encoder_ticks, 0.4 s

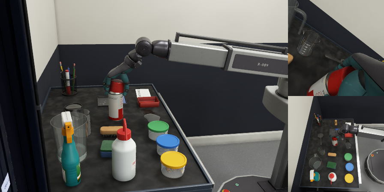R joints 7 97 218 -4 -60 7, 849 -94 129, 0 0 -100, 97 -23 0, 62, tips 18 16 123, 21 92 122, 3 93 123, -13 87 120, -28 88 105. Torso joints 580. Camera 935 990 565, -17 -91 -38, -98 18 3
2127,3147,218,2001,1365,2130,62,18,16,123,21,92,122,3,93,123,-13,87,120,-28,88,105,580

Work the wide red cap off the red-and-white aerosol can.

2127,3146,218,2001,1365,2130,87,16,-4,121,21,100,120,4,104,123,-13,98,120,-28,98,101,580
